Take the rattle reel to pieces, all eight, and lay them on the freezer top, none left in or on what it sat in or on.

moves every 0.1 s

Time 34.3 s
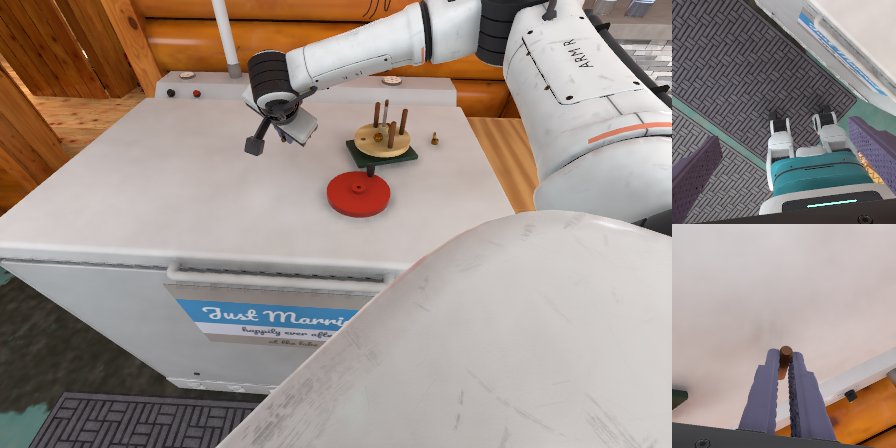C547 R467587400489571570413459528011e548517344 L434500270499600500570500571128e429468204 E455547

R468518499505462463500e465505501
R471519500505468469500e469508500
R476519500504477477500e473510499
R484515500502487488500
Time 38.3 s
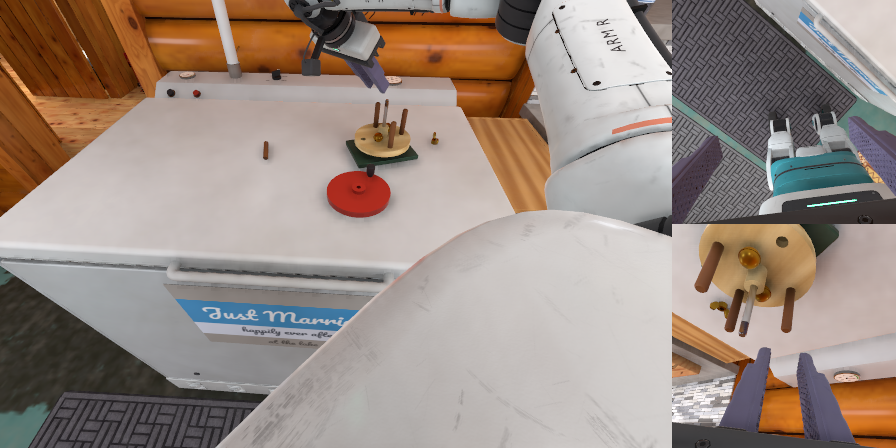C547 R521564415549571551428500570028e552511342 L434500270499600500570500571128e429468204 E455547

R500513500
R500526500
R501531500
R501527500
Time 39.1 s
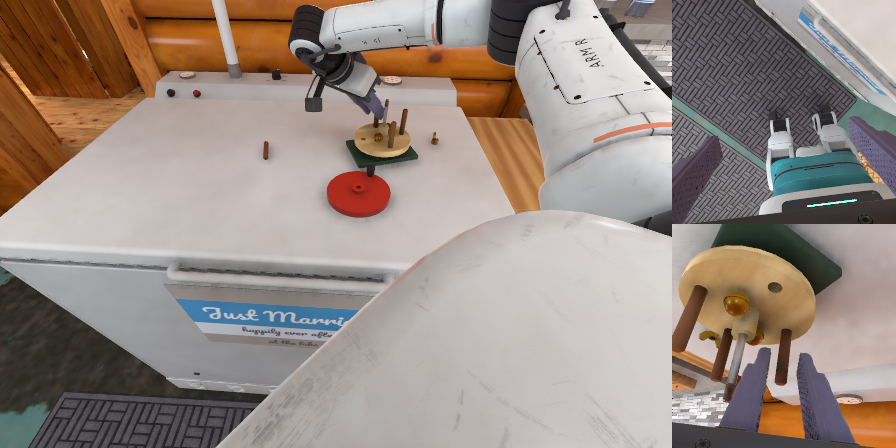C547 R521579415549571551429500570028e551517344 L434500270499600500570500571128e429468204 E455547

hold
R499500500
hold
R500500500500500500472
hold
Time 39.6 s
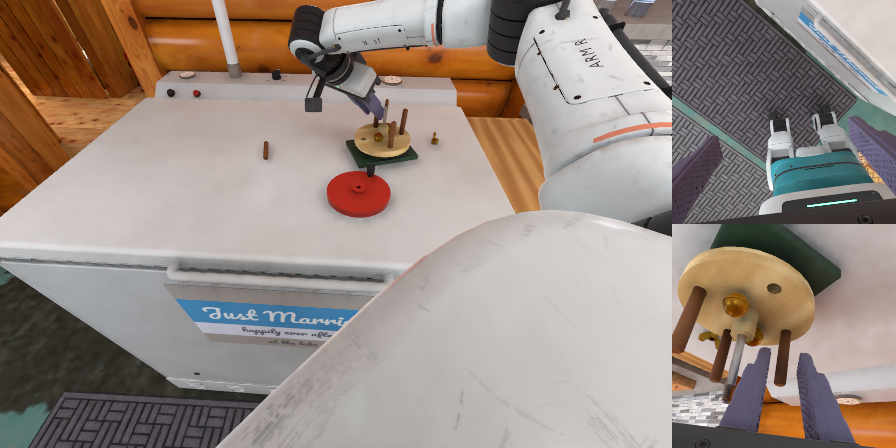C547 R521579415549571551428500570028e551517344 L434500270499600500570500571128e429468204 E455547

hold
hold
hold
hold
R500497500
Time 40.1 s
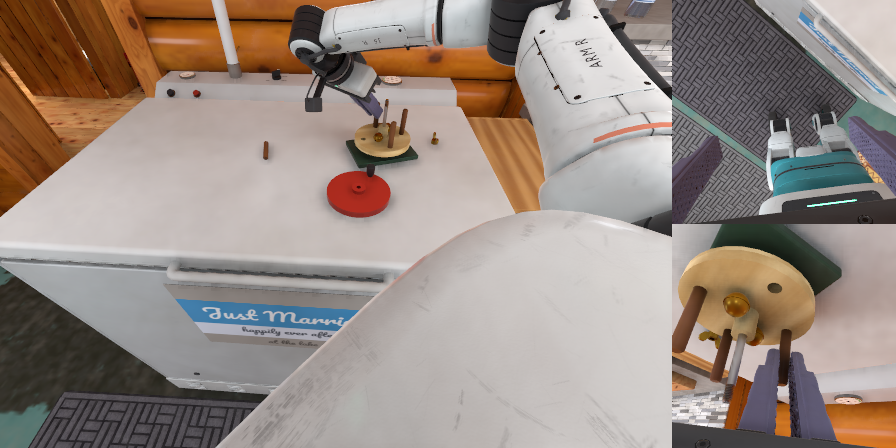C547 R521579415549571551428500570011e551517344 L434500270499600500570500571128e429468204 E455547

R500493500
R501487500
R501482501
R500483501
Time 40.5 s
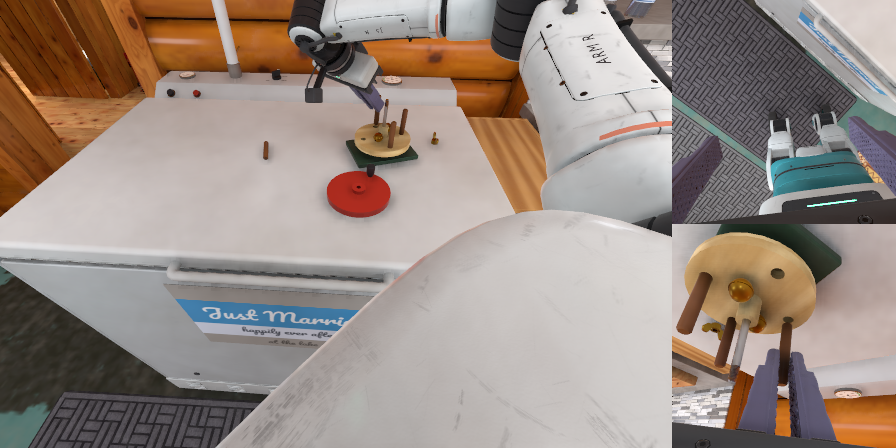C547 R521574415549571551428500570011e552515343 L434500270499600500570500571128e429468204 E455547

R499492500500500500500
hold
R500500500
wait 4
R500499500
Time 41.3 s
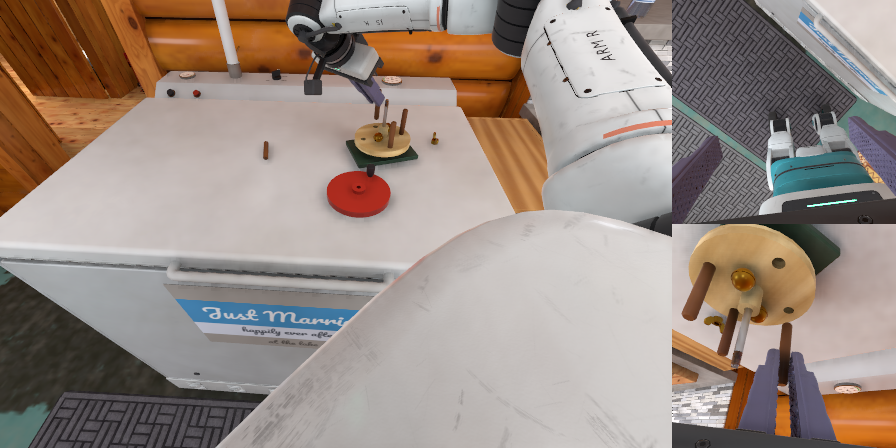C547 R521572415549571551428500570011e552515343 L434500270499600500570500571128e429468204 E455547

hold
hold
hold
R485502497510511514500
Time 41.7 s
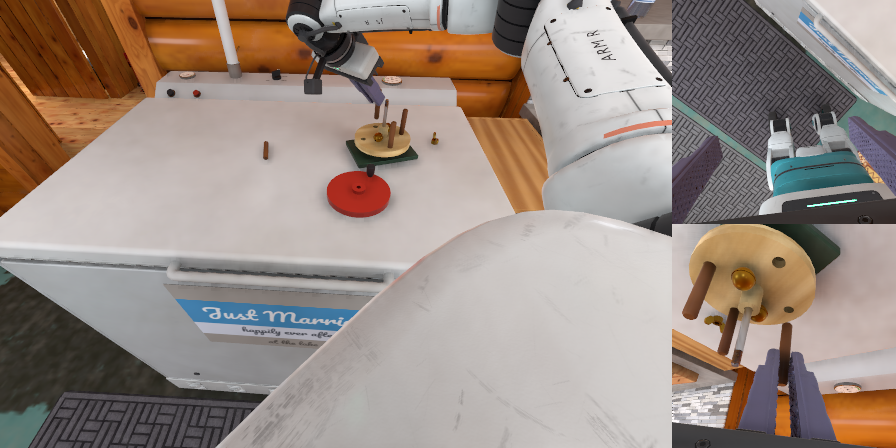C547 R521572415548571551430497571011e552515343 L434500270499600500570500571128e429468204 E455547

R469504493520523529500e501500500
R461508491522528536500
R459513491521528538500
R461516491519529539500
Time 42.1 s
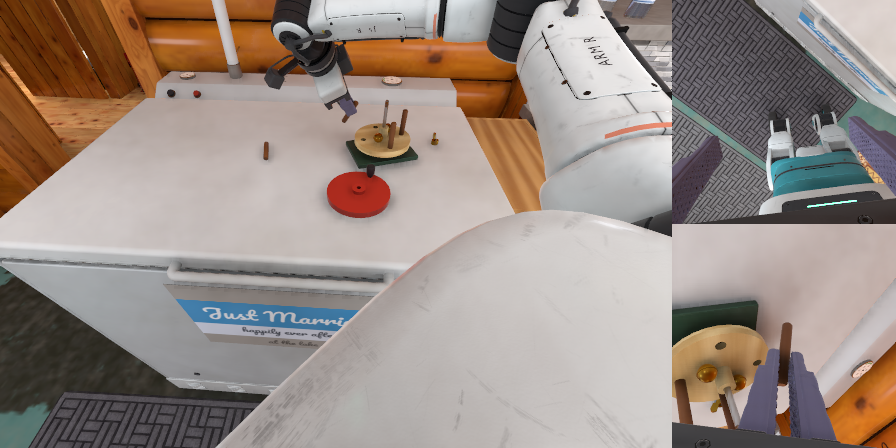C547 R504576411531575558480445581011e552517343 L434500270499600500570500571128e429468204 E455547

R462516492517530540500
R463516492515531541500
R463518492513531541500
R463518492511530542500e499511502
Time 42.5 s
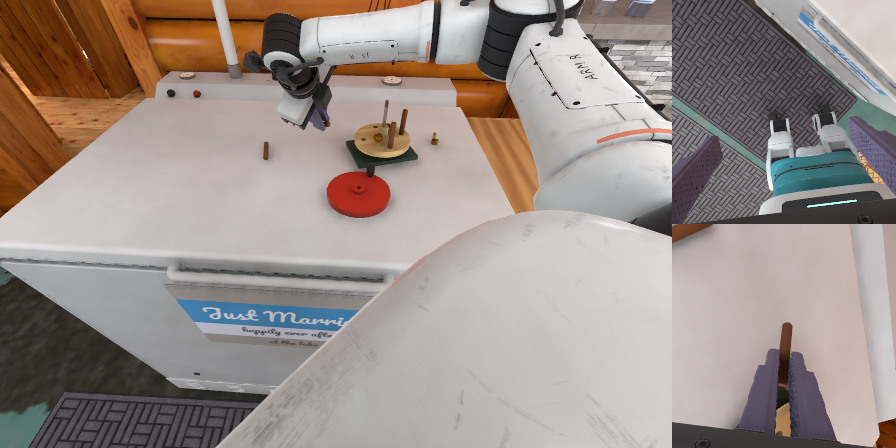C547 R488584407513576564552440560011e551522345 L434500270499600500570500571128e429468204 E455547

R463518492509530543500
R464518492507529543500
R465518491504528542500
R469518492502522534500
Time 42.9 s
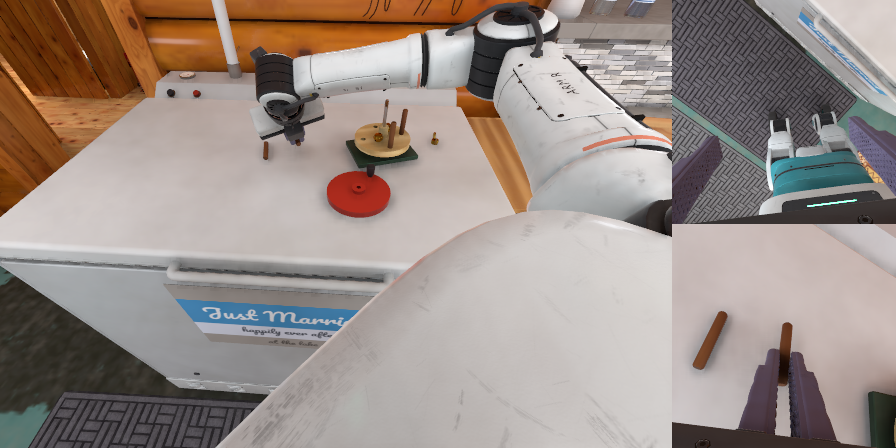C547 R472591403495572569596485524011e550528346 L434500270499600500570500571128e429468204 E455547

R475517493501515523500
R484515495501507512500
R494512498
R499507500500500501500
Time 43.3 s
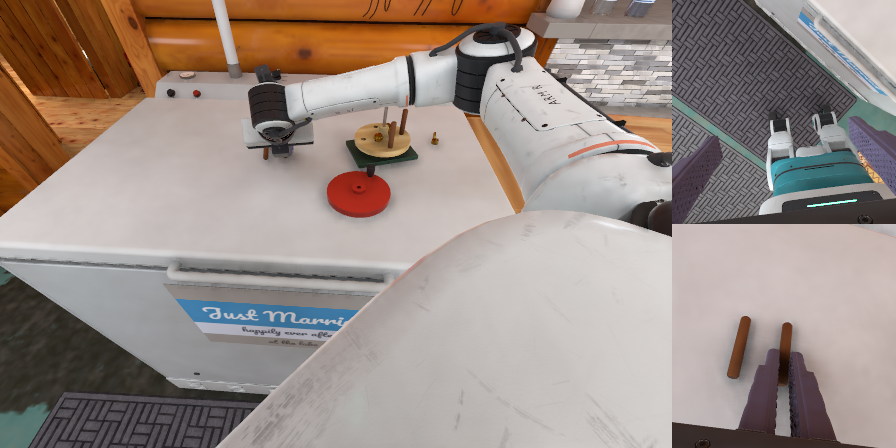C547 R466597401490570570599500515011e546533346 L434500270499600500570500571128e429468204 E455547

hold
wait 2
R501501500500500500517
hold
hold
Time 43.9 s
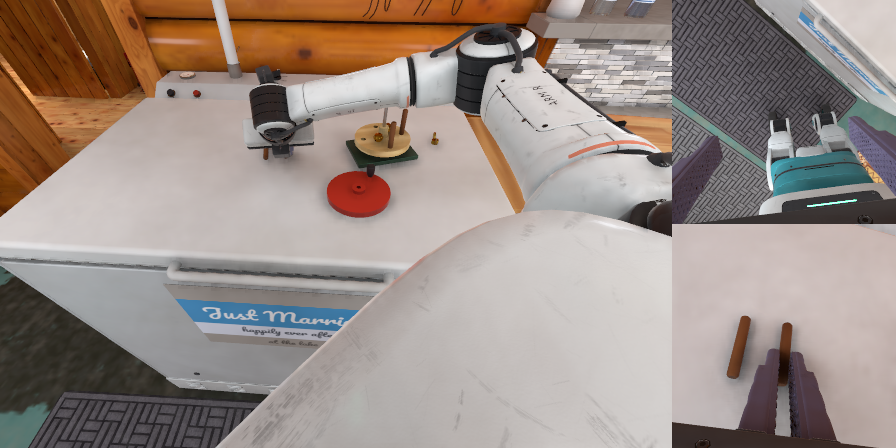C547 R466597402490570570599500514011e547533346 L434500270499600500570500571128e429468204 E455547

hold
R500500501
hold
R499495500
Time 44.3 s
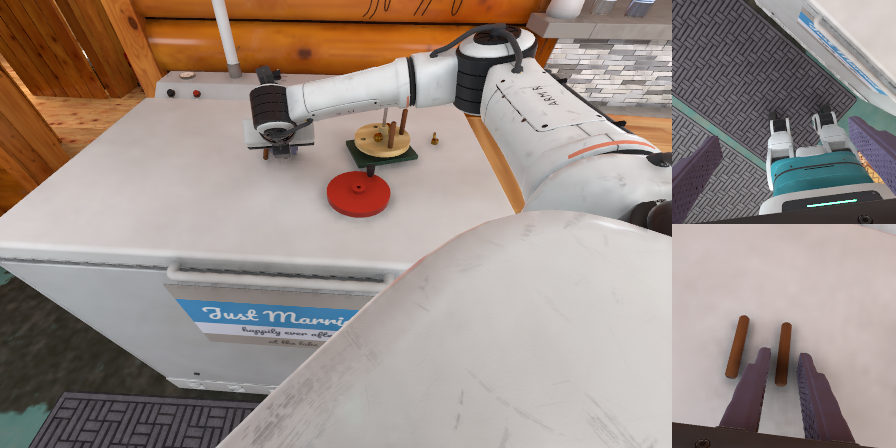C547 R467597402490570570599500514028e547533346 L434500270499600500570500571128e429468204 E455547

R500488500
R509479501499497499500
R524472502496491497500
R536470504493484496500
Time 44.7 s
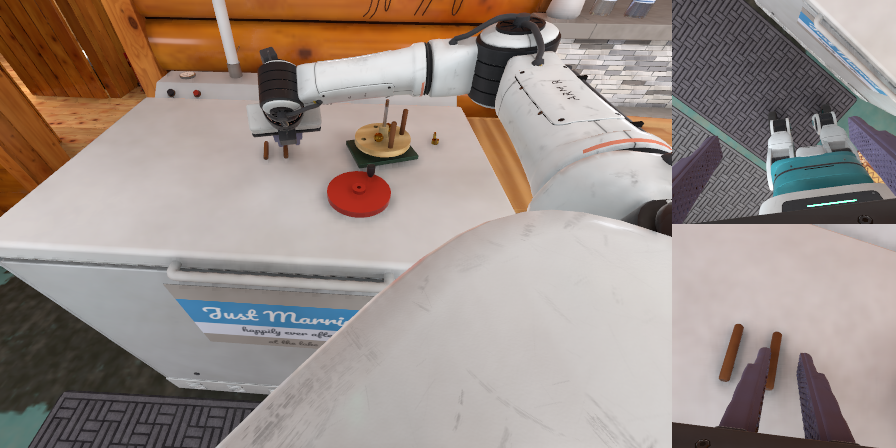C547 R471589402487572568598498520028e554530345 L434500270500600500570500571128e429468204 E455547

R541473504492479496500
R541475503492476496500
R540477502493475497500
R540477503495475498500
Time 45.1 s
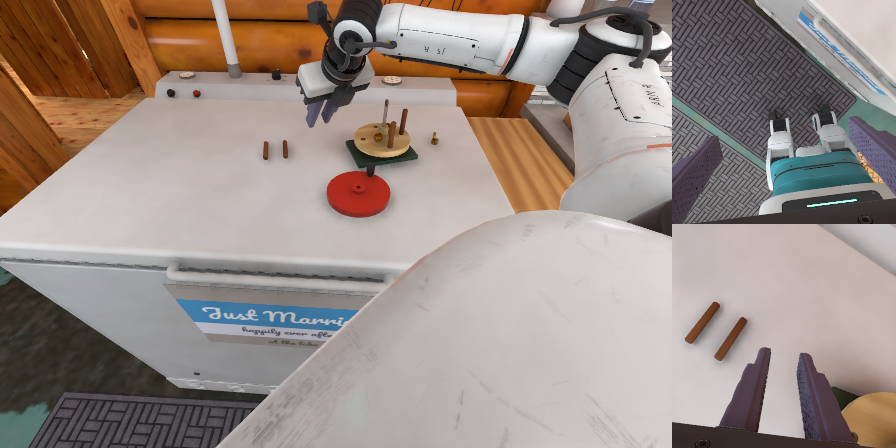C547 R489578403471580552585497552028e578530339 L434500270500600500570500571128e429468204 E455547

R541477504496475499500
R541478503497474501500
R541479503498474502500
R542481503500474503500
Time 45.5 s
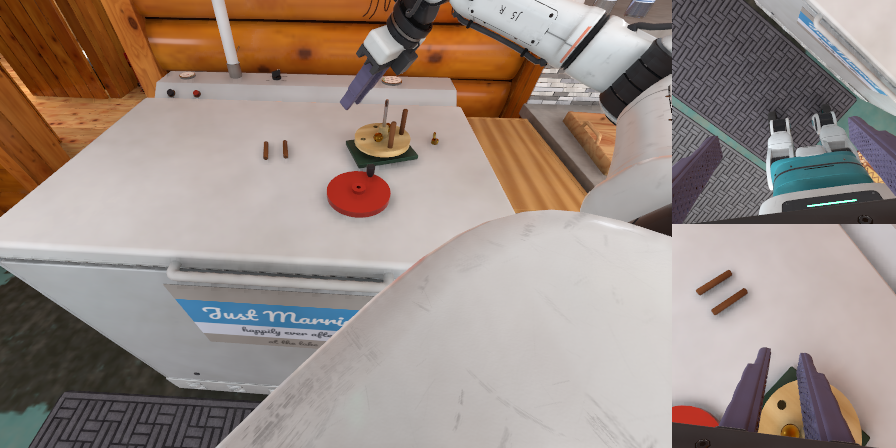C547 R507568405453582534560501580028e590532331 L434500270500600500570500571128e429468204 E455547

R542482503501474504500
R544484503502475505500
R546486503502475506500
R542495503503477507500
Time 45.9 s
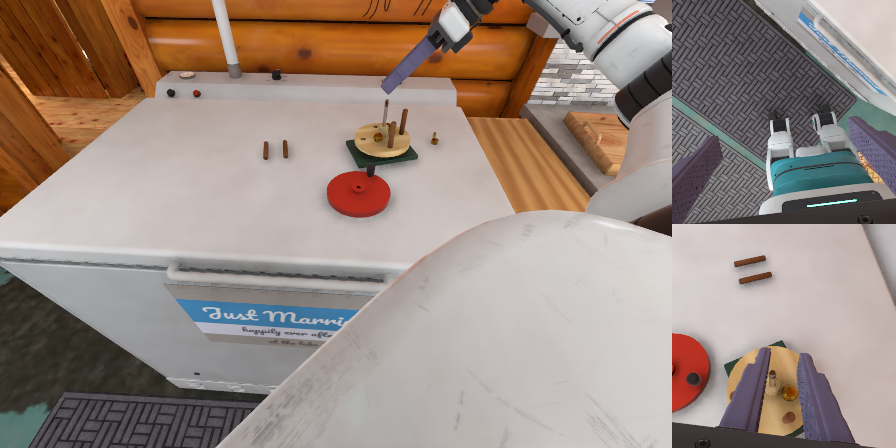C547 R527561407437576514525503597028e592533330 L434500270499600500570500571128e429468204 E455547

R533509501504479507500
R521514500504485505500
R509508500502493502500
hold
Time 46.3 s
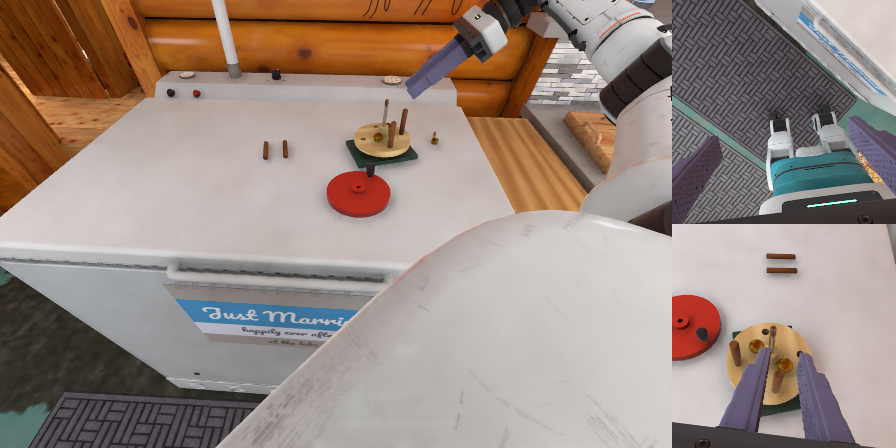C547 R537564407429570503503499600028e589532332 L434500270499600500570500571128e429468204 E455547

R500501500
hold
R501508500
R501520500
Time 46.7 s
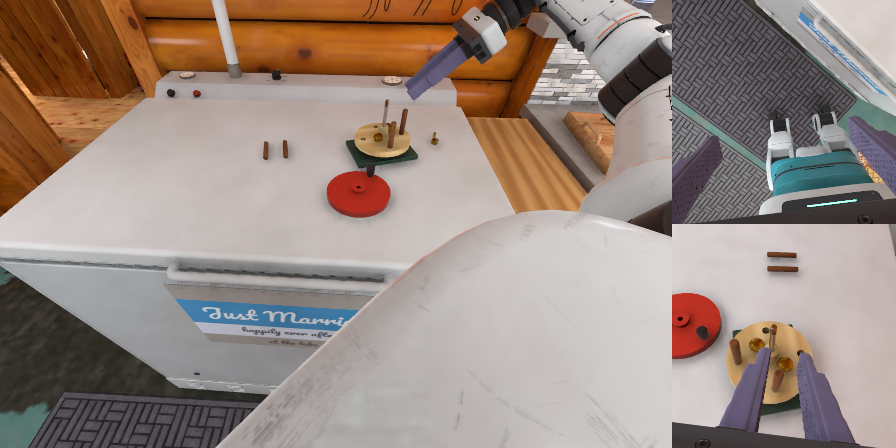C547 R537565407429571503503499600028e589533332 L434500270499600500570500571128e429468204 E455547

R500527500
R500528500
R500524500
R500518500
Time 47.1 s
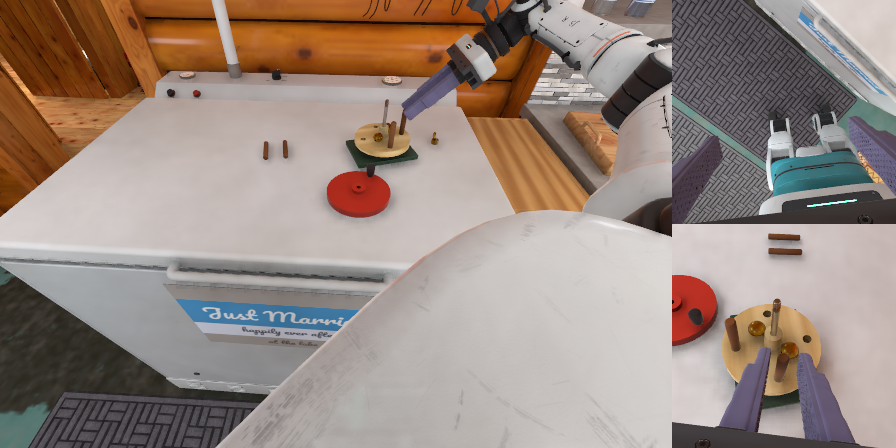C547 R537576407429571503503500600028e591535331 L434500270499600500570500571128e429468204 E455547

R501511500
R501505500
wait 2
R500500500500500500472
hold
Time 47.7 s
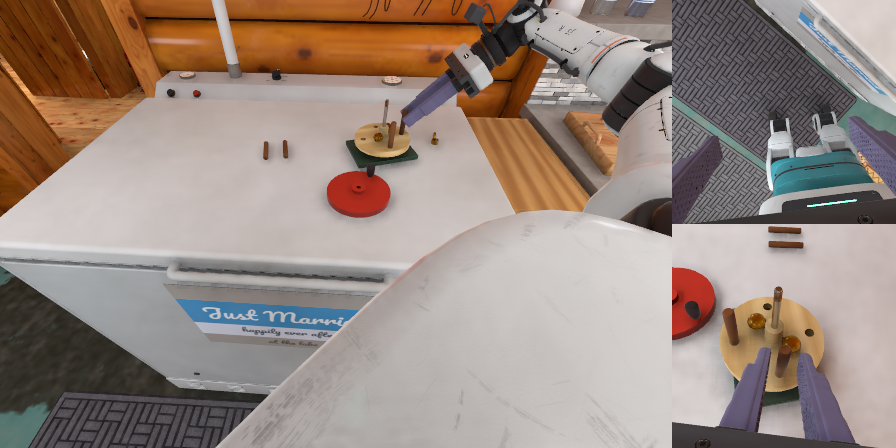C547 R537580407429571503503499600028e591535331 L434500270499600500570500571128e429468204 E455547

hold
hold
hold
hold
R500499500
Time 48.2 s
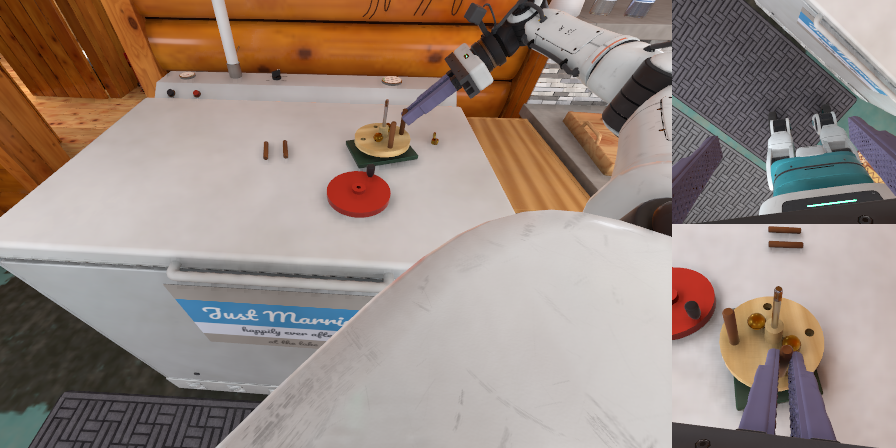C547 R537580407429571503503499600010e591535331 L434500270499600500570500571128e429468204 E455547

R500494500
R500488500
R499483500
R499481499
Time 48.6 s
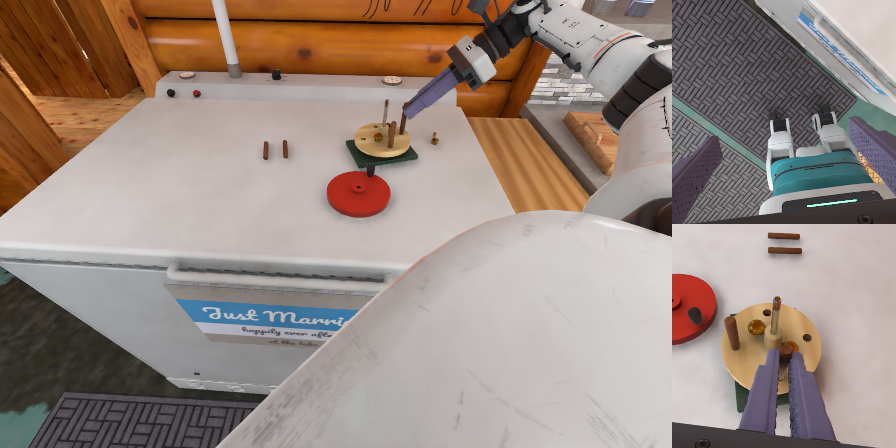C547 R537575407429571503503499600010e591535331 L434500270499600500570500571128e429468204 E455547

R500487499
hold
hold
hold
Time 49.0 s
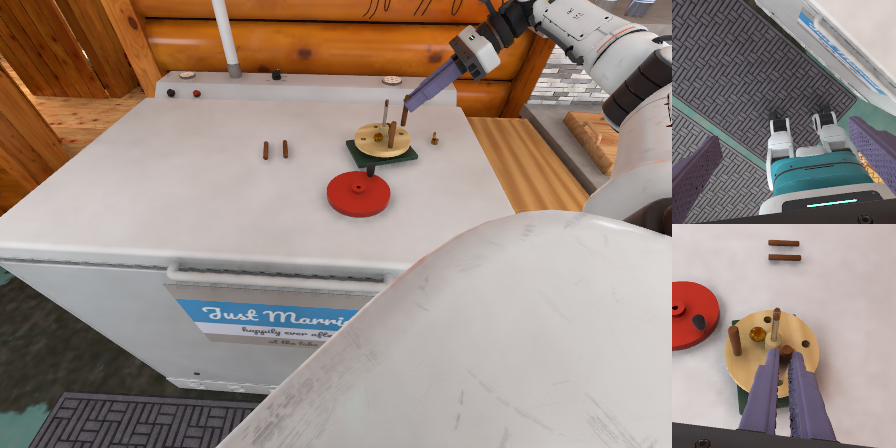C547 R537572407429571503503499600010e591534331 L434500270499600500570500571128e429468204 E455547

R497483501512494496500
R491466502524487490500
R478466499529483486500
R463477497531482484500
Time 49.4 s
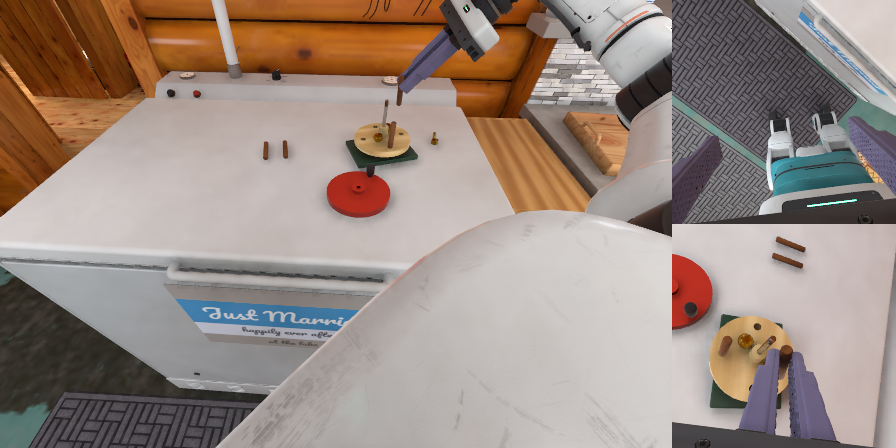C547 R532561407437577513485472595010e593533330 L434500270499600500570500571128e429468204 E455547

R455493497531481482500
R452506497529480481500
R451515497527479480500
R452520498527478478500
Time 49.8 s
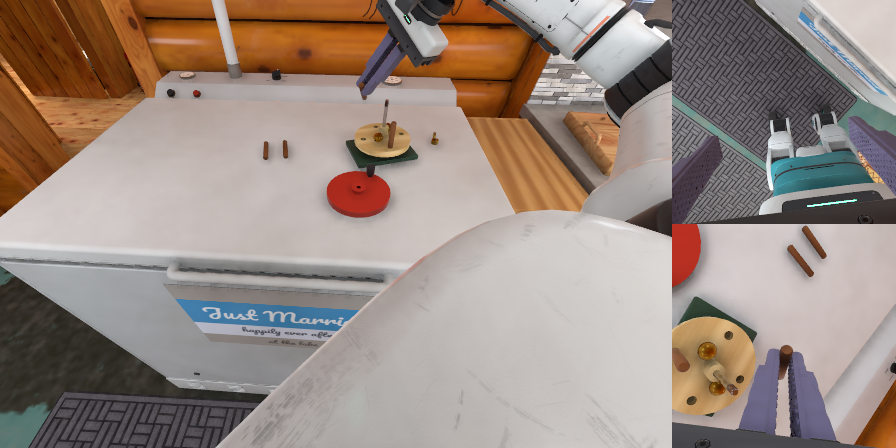C547 R509563405456582535443444559010e590533331 L434500270499600500570500571128e429468204 E455547

R455526498526479476500
R458529498524479475500e475496515
R460531497523480474500e471495516
R462532497522480473500
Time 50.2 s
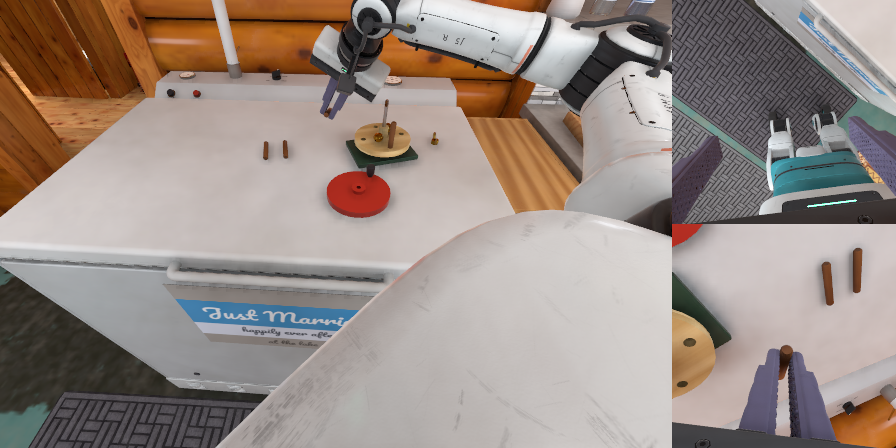C547 R491576404473579554411459517010e579531338 L434500270499600500570500571128e429468204 E455547

R465536497520480471500
R469538497518482471500
R476536498514487477500
R485531499509491485500
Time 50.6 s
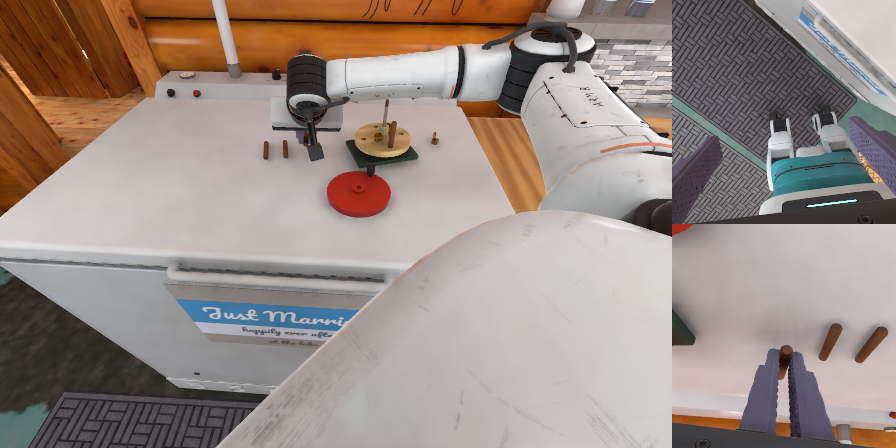C547 R478592403488572568401495488010e561533344 L434500270499600500570500571128e429468204 E455547

R494523500504495492500
R499515500
R500508500500500500500
hold
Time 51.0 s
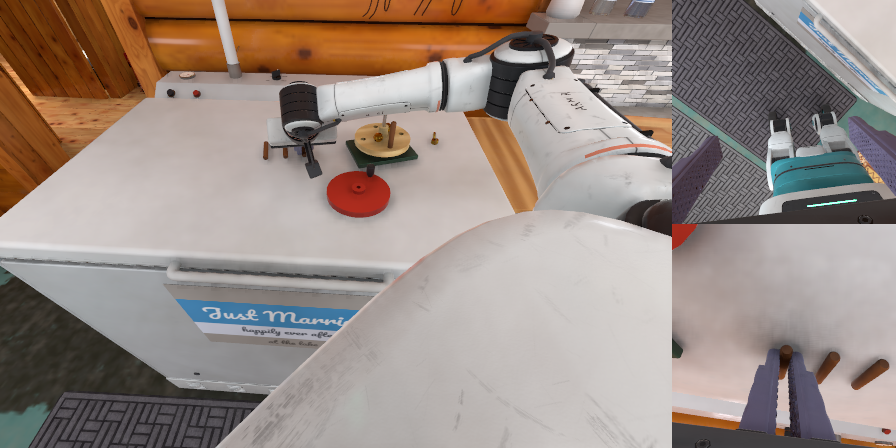C547 R477597403489571570401500485010e557535345 L434500270499600500570500571128e429468204 E455547

hold
hold
R501501500500500500518
hold
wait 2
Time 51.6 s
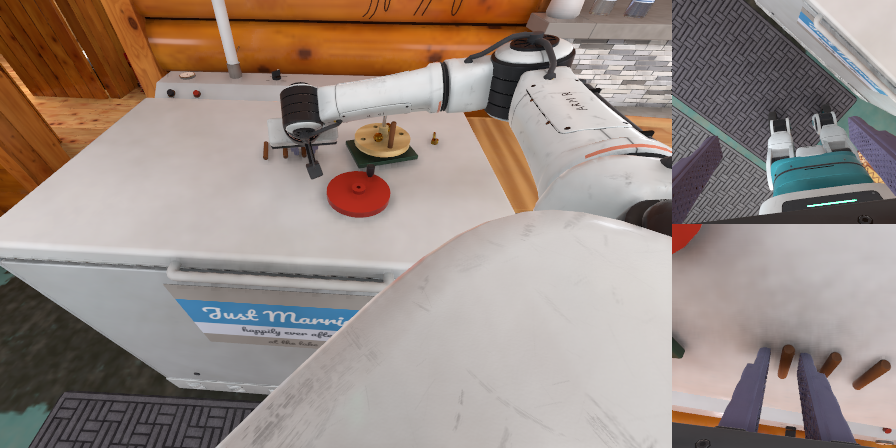C547 R478597403489570570401500485028e558535345 L434500270499600500570500571128e429468204 E455547

R499501500
hold
R499496500
R499488500
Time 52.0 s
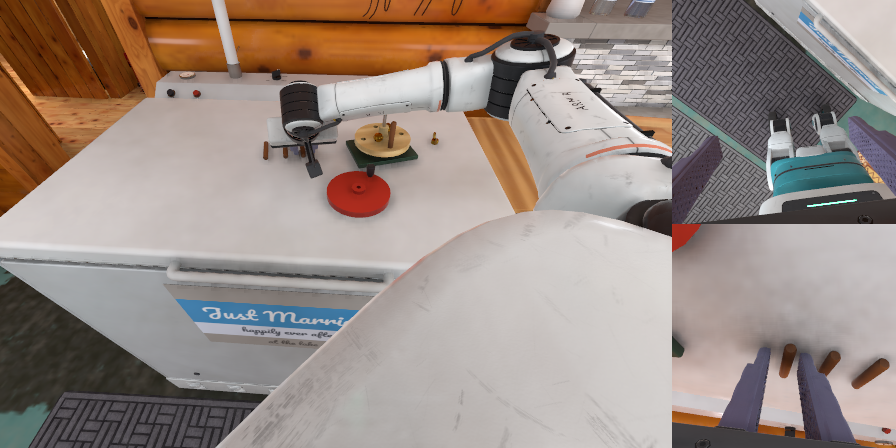C547 R478596403489571570401500485028e558535345 L434500270499600500570500571128e429468204 E455547

R509477499499503500500
R527470495499507500500
R540468492498511500500
R546470491498514500500
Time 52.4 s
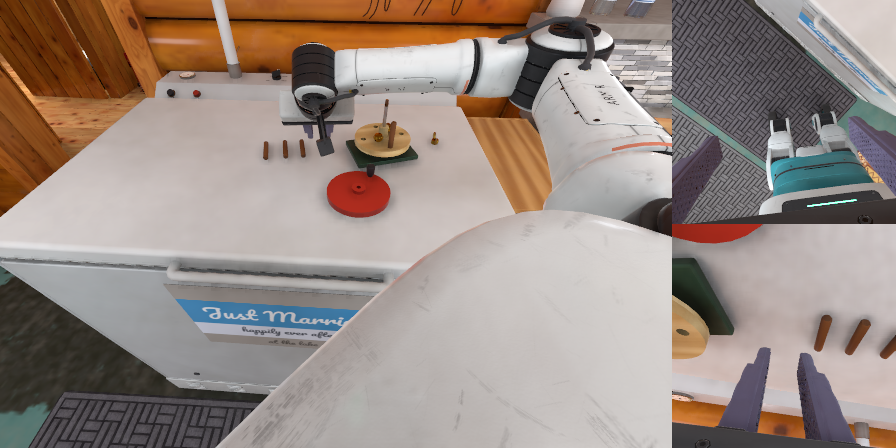C547 R490584400497572569400499497028e565532344 L434500270499600500570500571128e429468204 E455547

R548472490499515500500
R549473488499516500500e523492491
R550474488500516499500
R549474489501516499500
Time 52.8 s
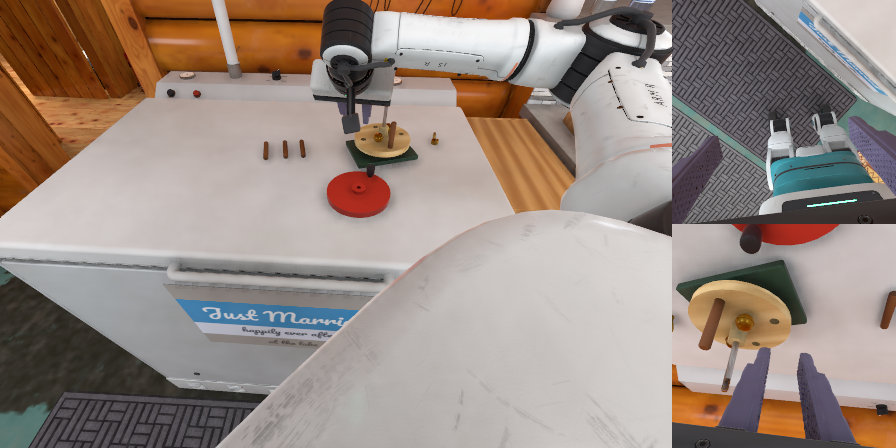C547 R511572396513572568402499519028e575529340 L434500270500600500570500571128e429468204 E455547

R547476489501516499500
R544478490501514499500
R533484492501510499500
R516493496
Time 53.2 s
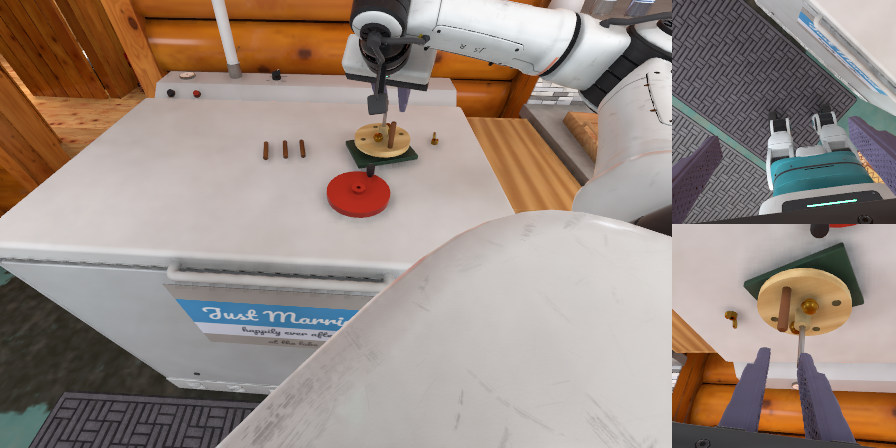C547 R527564392524571566406499535028e583530336 L434500270499600500570500571128e429468204 E455547

R503499499500502499500
hold
hold
hold
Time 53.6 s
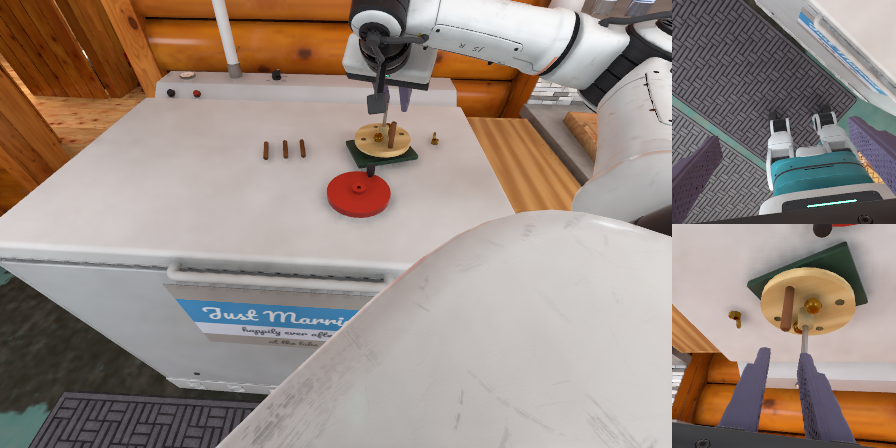C547 R527564392525571566407500536028e583530336 L434500270499600500570500571128e429468204 E455547

R501513500
R501527500
R501530500
R500527500
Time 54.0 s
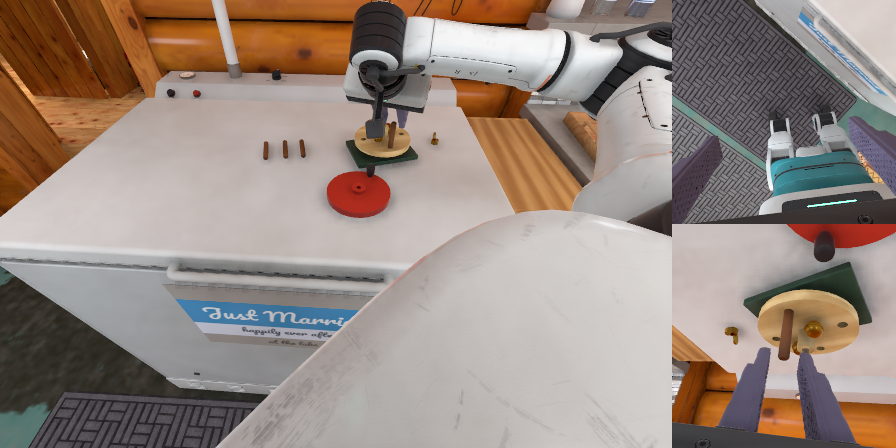C547 R528573392526571566407500536028e584532335 L434500270499600500570500571128e429468204 E455547

R500520500
R501513500
R501507500
hold
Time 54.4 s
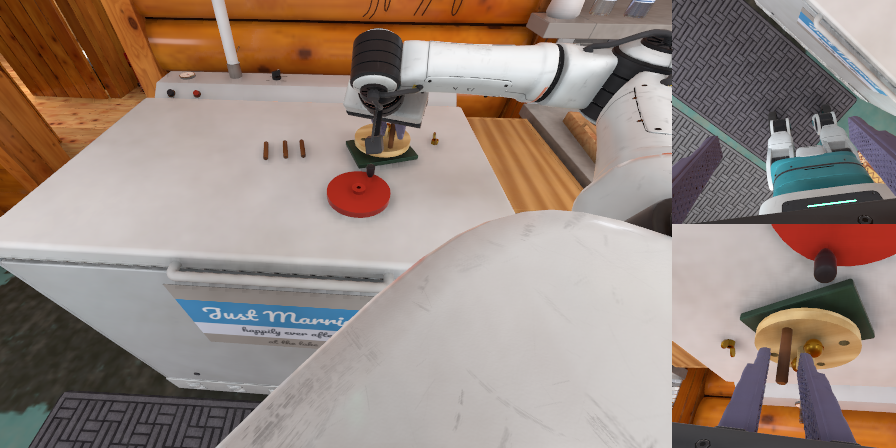C547 R528579392525571566407500536028e585533335 L434500270499600500570500571128e429468204 E455547

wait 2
R500499500500500500472
hold
R500500500
hold
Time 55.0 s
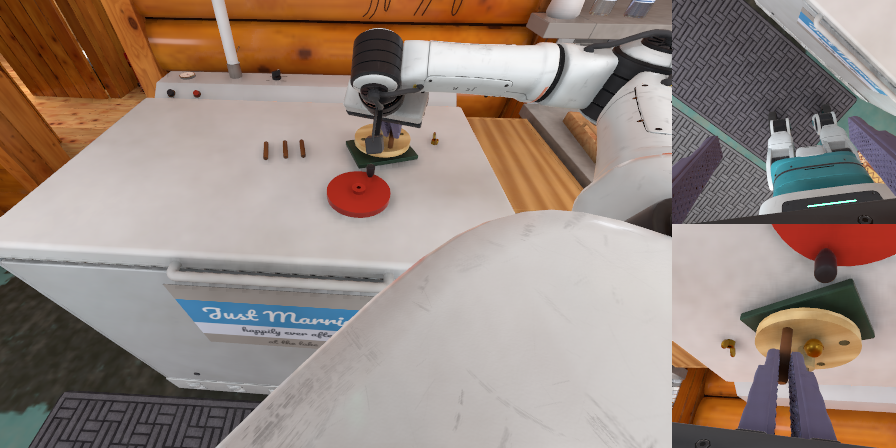C547 R528579392525571566407500536011e585533335 L434500270499600500570500571128e429468204 E455547

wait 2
R499498500
R499493499
R499487499
R500482499
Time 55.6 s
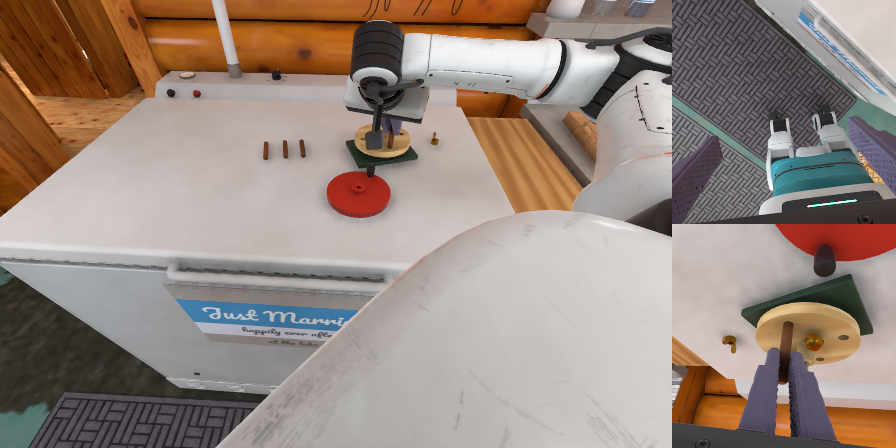C547 R528576391525571566407500536011e584533335 L434500270499600500570500571128e429468204 E455547

R500484500
R500492500
R500498500
hold
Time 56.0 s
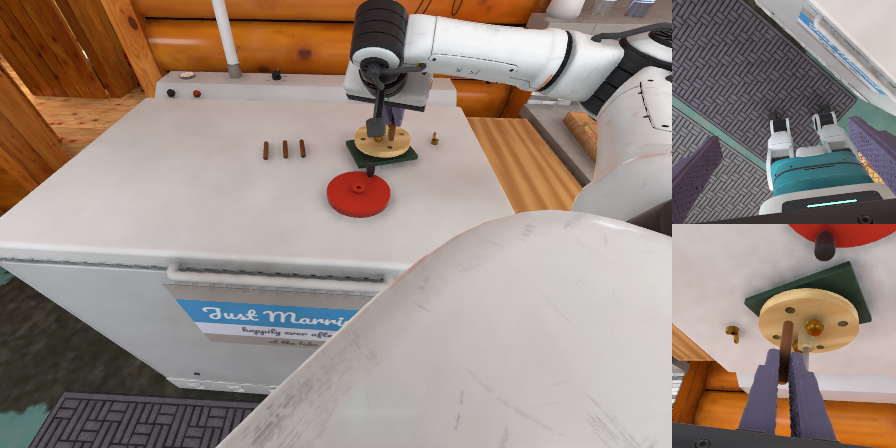C547 R528572391525571566407500536011e584532335 L434500270499600500570500571128e429468204 E455547

hold
R491490503506514517500
R482483507511529535500
R474491509512534542500e489494505
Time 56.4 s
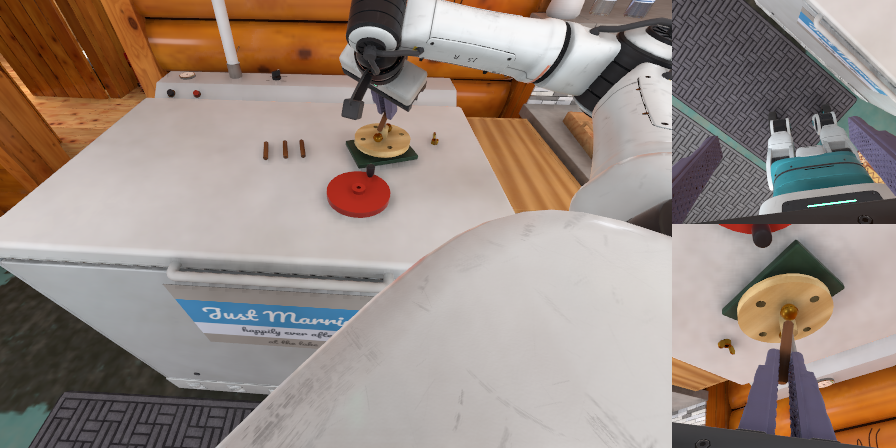C547 R523568393520572567426466558011e583531336 L434500270499600500570500571128e429468204 E455547

R470505510511535542500
R469514511510535543500
R470519511509535544500
R471520510507535545500
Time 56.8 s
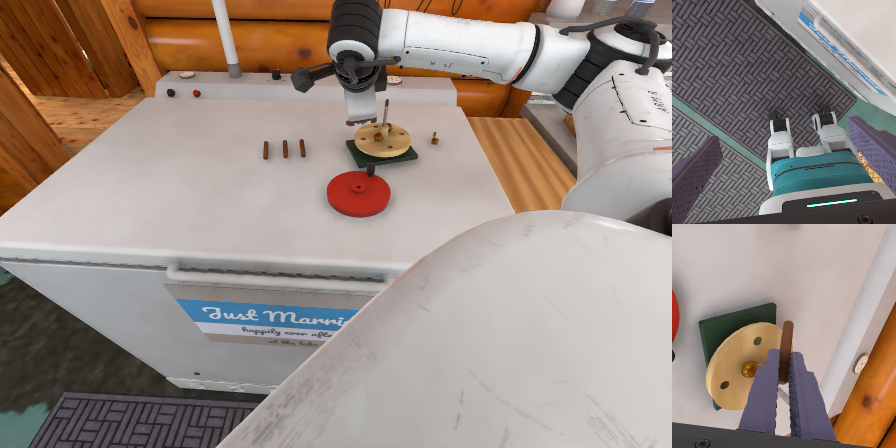C547 R509574398509572569499431573011e577531339 L434499270499600500570500571128e429468204 E455547

R472521509505535545500
R473522509504536544500
R474525509503536544500
R474526509501535545500
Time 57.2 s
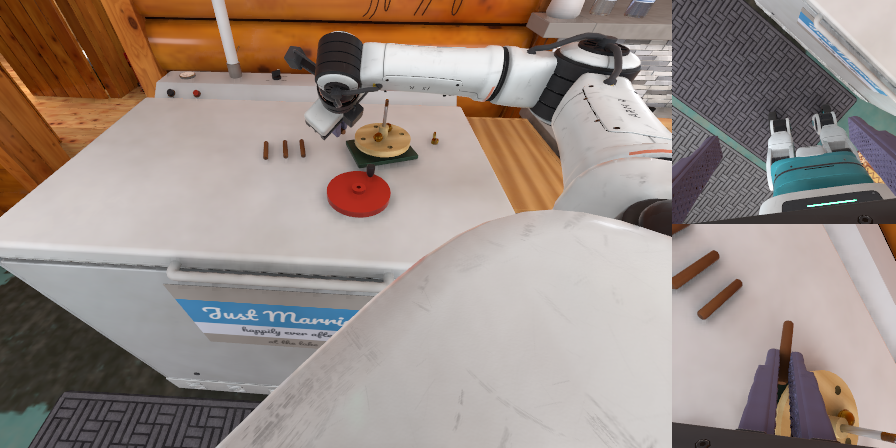C547 R498584402499572570575454548011e573535341 L434500270499600500570500571128e429468204 E455547

R476526508500534544500e495510502
R479525507499528536500e494508502
R483524506499520526500
R489520503499511515500
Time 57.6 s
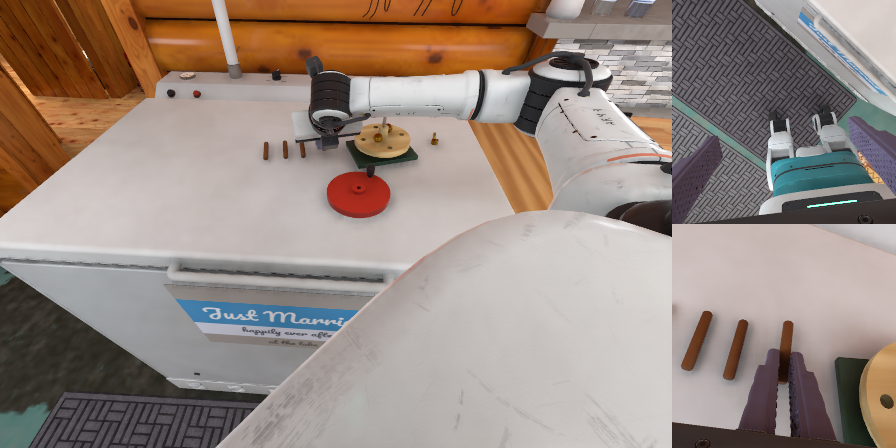C547 R489595404491570570599498515011e569540342 L434500270499600500570500571128e429468204 E455547

R495514502
R499507501
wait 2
R500502499499500500525
hold
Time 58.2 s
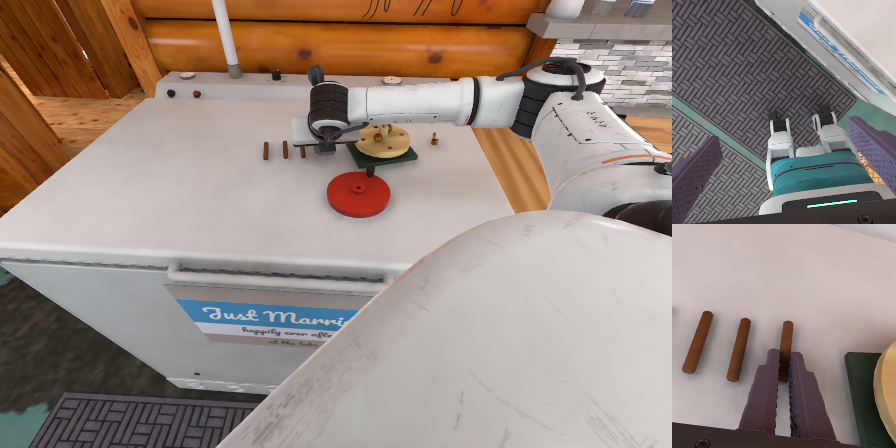C547 R488598405490570571599500514011e569541342 L434500270499600500570500571128e429468204 E455547

hold
hold
hold
R503502501500501499500
